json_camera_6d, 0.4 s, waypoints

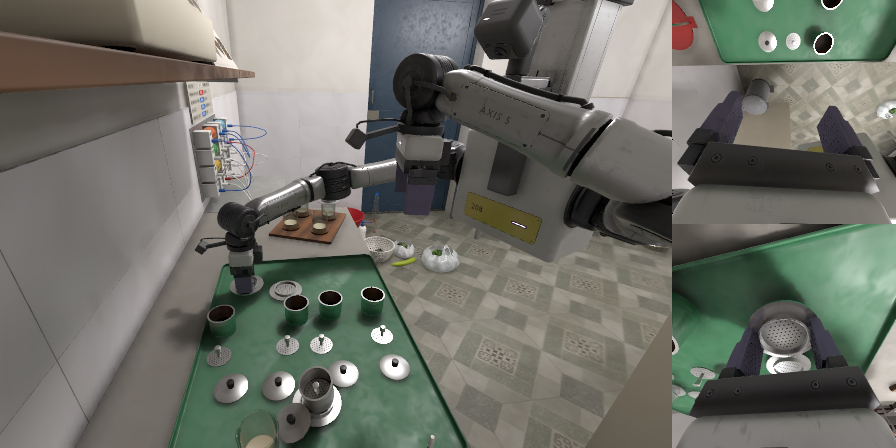R -235 146 802, -3 90 43, -17 -43 89, 59. L 126 -48 519, -2 90 43, 4 -43 90, 94. Base. Camera 1329, 2 -90 -43
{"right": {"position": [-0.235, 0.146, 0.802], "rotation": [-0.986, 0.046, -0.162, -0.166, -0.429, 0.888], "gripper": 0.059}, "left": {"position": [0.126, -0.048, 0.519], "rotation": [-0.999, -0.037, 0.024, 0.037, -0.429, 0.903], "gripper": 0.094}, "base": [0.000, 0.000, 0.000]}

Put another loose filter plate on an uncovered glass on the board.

{"right": {"position": [-0.211, 0.028, 0.902], "rotation": [-0.986, 0.049, -0.159, -0.164, -0.428, 0.889], "gripper": 0.050}, "left": {"position": [0.126, -0.048, 0.519], "rotation": [-0.999, -0.037, 0.024, 0.037, -0.429, 0.903], "gripper": 0.094}, "base": [0.000, 0.000, 0.000]}
